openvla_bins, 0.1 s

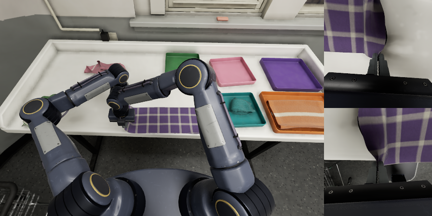R -187 87 769, -8 56 82, 100 2 9, 3. L -204 -22 839, -8 56 83, -100 -2 -9, 2. Base. Head 0 56. Camera 749, 0 -56 -83

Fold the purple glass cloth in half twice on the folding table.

128 128 128 128 127 129 0 128 128 128 128 128 128 3 128 128 128 128 128
